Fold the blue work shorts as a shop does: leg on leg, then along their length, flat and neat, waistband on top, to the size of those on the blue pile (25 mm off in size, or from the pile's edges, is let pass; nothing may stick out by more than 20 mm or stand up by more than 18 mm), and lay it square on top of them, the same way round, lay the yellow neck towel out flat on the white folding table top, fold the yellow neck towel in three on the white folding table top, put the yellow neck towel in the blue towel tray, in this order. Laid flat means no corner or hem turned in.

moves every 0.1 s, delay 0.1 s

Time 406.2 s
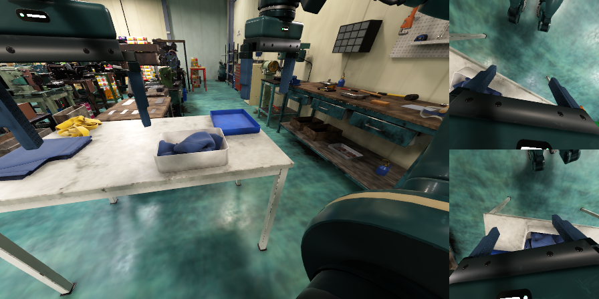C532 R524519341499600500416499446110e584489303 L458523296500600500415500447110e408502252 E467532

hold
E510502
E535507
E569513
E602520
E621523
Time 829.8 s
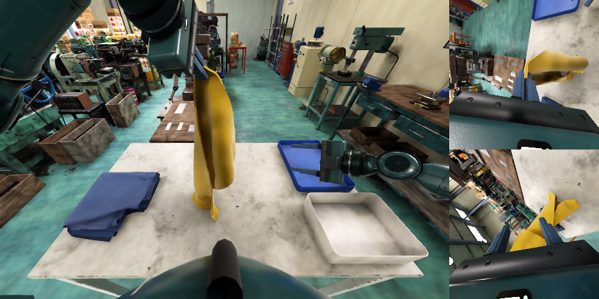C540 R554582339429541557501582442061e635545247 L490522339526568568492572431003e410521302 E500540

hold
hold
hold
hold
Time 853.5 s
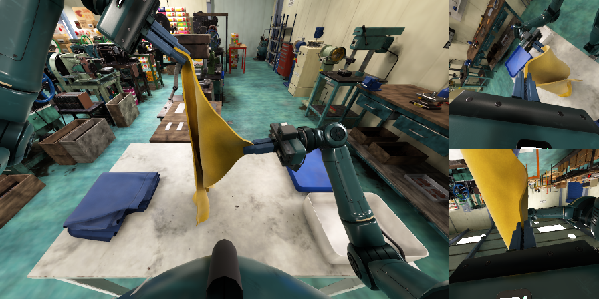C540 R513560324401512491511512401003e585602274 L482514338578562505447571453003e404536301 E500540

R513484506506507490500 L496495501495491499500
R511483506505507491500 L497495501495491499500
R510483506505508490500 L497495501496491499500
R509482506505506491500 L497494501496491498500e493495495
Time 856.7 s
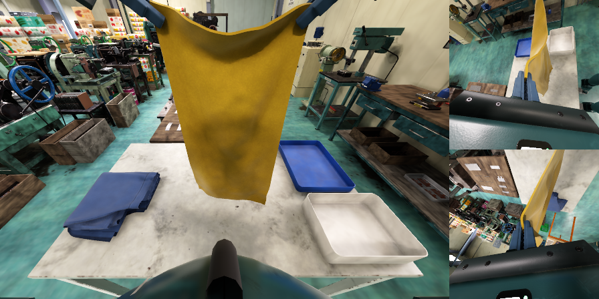C540 R534500340443571541500550413003e601524298 L474499339571561535499551414003e396525294 E500540

hold
hold
hold
hold
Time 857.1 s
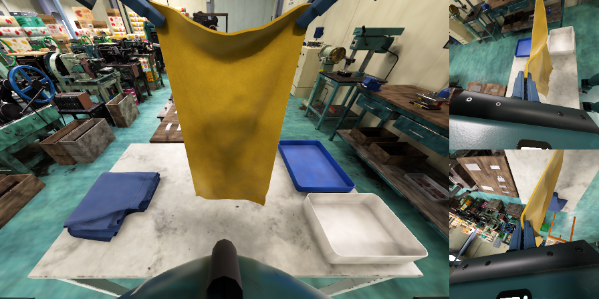C540 R534500340443571541500550413003e601524298 L474499339571561535499551414003e396525294 E500540

hold
hold
hold
hold
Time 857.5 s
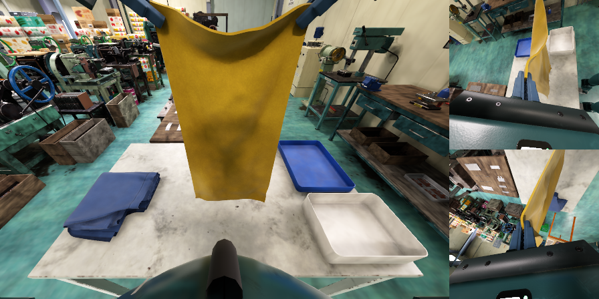C540 R534500340443571541500550413003e601524298 L474499339571561535499551414003e396525294 E500540

hold
hold
hold
hold
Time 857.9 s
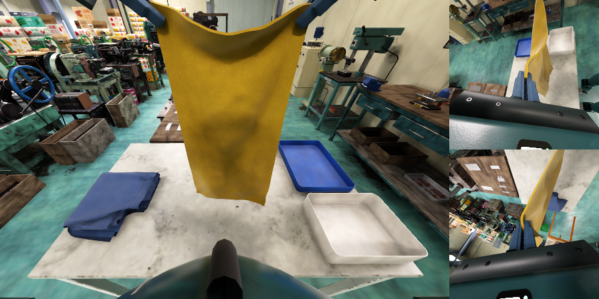C540 R534500340443571541500550413003e601524298 L474499339571561535499551414003e396525294 E500540

hold
hold
hold
hold
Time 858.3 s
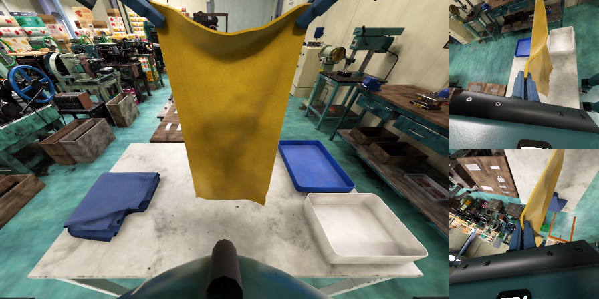C540 R534500340443571541500550413003e601524298 L474499339571561535499551414003e396525294 E500540

hold
hold
hold
hold
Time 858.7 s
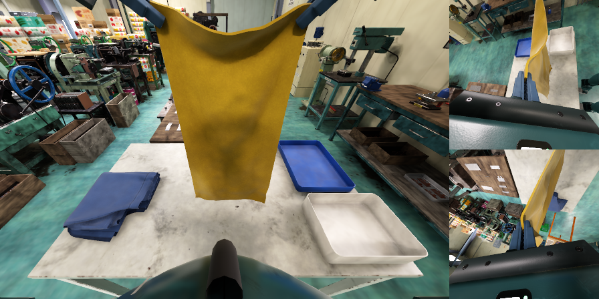C540 R534500340443571541500550413003e601524298 L474499339571561535499551414003e396525294 E500540

hold
hold
R501500515503500499500 L499500515503499501500
R501500529507500499500 L499500530506498502500
